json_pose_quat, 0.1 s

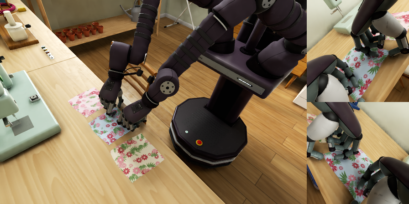R 719 -175 756, -2 4 -100, 89 46 0, 11, tips 16 22 122, 16 61 122, 6 35 80, -9 32 70, -22 32 63. L 709 -70 756, -2 -5 -100, -93 36 0, 11, tips 16 -23 121, 16 -61 122, 7 -35 80, -9 -32 70, -22 -32 63. Camera 960 271 1335, -50 -48 -72, -75 66 7
{"right": {"position": [0.719, -0.175, 0.756], "rotation": [0.022, -0.520, -0.854, -0.012], "gripper": 0.011, "thumb": [0.016, 0.022, 0.122], "index": [0.016, 0.061, 0.122], "middle": [0.006, 0.035, 0.080], "ring": [-0.009, 0.032, 0.070], "little": [-0.022, 0.032, 0.063]}, "left": {"position": [0.709, -0.070, 0.756], "rotation": [0.019, 0.566, -0.824, 0.015], "gripper": 0.011, "thumb": [0.016, -0.023, 0.121], "index": [0.016, -0.061, 0.122], "middle": [0.007, -0.035, 0.080], "ring": [-0.009, -0.032, 0.070], "little": [-0.022, -0.032, 0.063]}}

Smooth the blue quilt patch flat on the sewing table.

{"right": {"position": [0.722, -0.173, 0.752], "gripper": 0.004, "thumb": [0.016, 0.027, 0.122], "index": [0.017, 0.057, 0.123]}, "left": {"position": [0.712, -0.072, 0.753], "rotation": [0.020, 0.567, -0.824, 0.014], "gripper": 0.003, "thumb": [0.017, -0.028, 0.122], "index": [0.017, -0.056, 0.123]}}
